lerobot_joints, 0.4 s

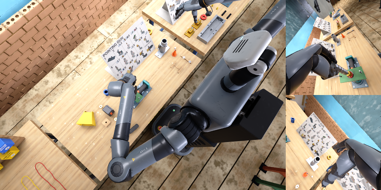R joints 26 134 -59 126 -25 17 128, 430 -371 420, 0 -1 -100, 94 34 0, 96, tips 17 -13 122, 29 106 123, 6 107 125, -18 107 121. L joints 24 77 -39 134 84 -51 -20, 434 147 321, 0 0 -100, -28 96 0, 14, tips 17 -31 124, 25 -62 125, 6 -60 124, -14 -42 57. Torso joints 813. Base. Camera 152 380 1302, 19 -23 -96, -77 -64 0
{"right_j1.pos": 25.8, "right_j2.pos": 134.3, "right_j3.pos": -59.2, "right_j4.pos": 126.1, "right_j5.pos": -25.4, "right_j6.pos": 17.3, "right_j7.pos": 127.8, "right_grip.pos": 100, "right_thumb_x.pos": 16.8, "right_thumb_y.pos": -12.7, "right_thumb_z.pos": 121.9, "right_index_x.pos": 29.1, "right_index_y.pos": 106.0, "right_index_z.pos": 123.5, "right_middle_x.pos": 5.6, "right_middle_y.pos": 107.0, "right_middle_z.pos": 124.6, "right_ring_x.pos": -18.0, "right_ring_y.pos": 106.8, "right_ring_z.pos": 121.1, "left_j1.pos": 24.3, "left_j2.pos": 76.8, "left_j3.pos": -38.8, "left_j4.pos": 133.9, "left_j5.pos": 83.7, "left_j6.pos": -51.3, "left_j7.pos": -20.3, "left_grip.pos": 14, "left_thumb_x.pos": 16.7, "left_thumb_y.pos": -30.8, "left_thumb_z.pos": 123.5, "left_index_x.pos": 24.8, "left_index_y.pos": -61.7, "left_index_z.pos": 125.1, "left_middle_x.pos": 5.6, "left_middle_y.pos": -60.3, "left_middle_z.pos": 124.5, "left_ring_x.pos": -13.5, "left_ring_y.pos": -42.5, "left_ring_z.pos": 56.7, "t1.pos": 813.3, "forward.pos": 0.0, "left.pos": 0.0, "turn_left.pos": 0.0}

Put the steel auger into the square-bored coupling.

{"right_j1.pos": 25.9, "right_j2.pos": 134.3, "right_j3.pos": -59.4, "right_j4.pos": 126.1, "right_j5.pos": -25.4, "right_j6.pos": 17.3, "right_j7.pos": 127.7, "right_grip.pos": 100, "right_thumb_x.pos": 16.8, "right_thumb_y.pos": -12.7, "right_thumb_z.pos": 121.9, "right_index_x.pos": 29.1, "right_index_y.pos": 105.9, "right_index_z.pos": 123.5, "right_middle_x.pos": 5.6, "right_middle_y.pos": 107.0, "right_middle_z.pos": 124.6, "right_ring_x.pos": -18.0, "right_ring_y.pos": 106.8, "right_ring_z.pos": 121.1, "left_j1.pos": 23.6, "left_j2.pos": 76.0, "left_j3.pos": -39.6, "left_j4.pos": 133.2, "left_j5.pos": 82.9, "left_j6.pos": -50.5, "left_j7.pos": -21.6, "left_grip.pos": 1, "left_thumb_x.pos": 18.7, "left_thumb_y.pos": -46.6, "left_thumb_z.pos": 118.6, "left_index_x.pos": 23.8, "left_index_y.pos": -51.9, "left_index_z.pos": 122.0, "left_middle_x.pos": 5.6, "left_middle_y.pos": -53.7, "left_middle_z.pos": 121.4, "left_ring_x.pos": -13.3, "left_ring_y.pos": -41.8, "left_ring_z.pos": 56.5, "t1.pos": 813.4, "forward.pos": 0.0, "left.pos": 0.0, "turn_left.pos": 0.0}
